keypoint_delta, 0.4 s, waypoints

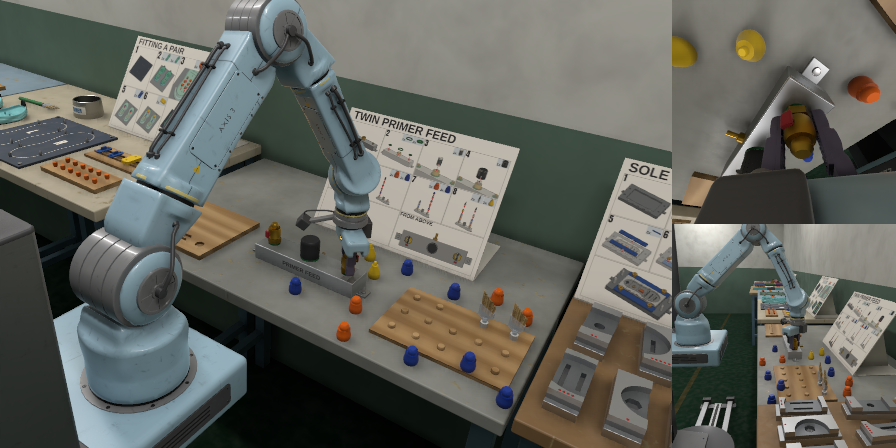R 63 607 975, 0 100 -1, 21 -1 -98, 28. Base. Camera 662, 3 47 88, 100 -7 0

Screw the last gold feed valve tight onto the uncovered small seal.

R506501501516500490488500510 B500500500
